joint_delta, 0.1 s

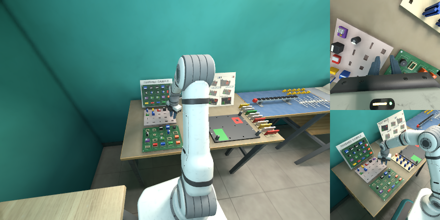R joints 12 29 107 0 45 55, 560 -104 873, -1 0 -100, -92 -40 0, 26. Torso joints 431. Camera 4 126 1470, 71 -21 -67, -29 -96 0

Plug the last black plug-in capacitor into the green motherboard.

R498566380500549717500
